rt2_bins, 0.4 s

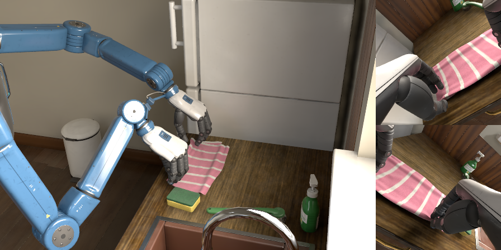R 629 -268 31, 0 -1 -100, 70 -71 1, 0, tips 22 57 178, 30 74 179, 6 71 178, -18 70 173, -39 73 156. L 782 -113 36, 0 1 -100, -70 71 0, 29, tips 21 -41 176, 30 -92 178, 6 -92 178, -18 -92 173, -39 -95 155. Camera 105 -1440 1001, 38 77 -52, 88 -47 -4

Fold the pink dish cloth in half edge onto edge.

0 128 128 128 128 128 128 255 128 128 128 128 128 128 128 128 128 128 128 128 128 128 128 127 128 148 135 122 149 174 128 131 128 128 125 128 128 125 128 128 125 128 128 125 128
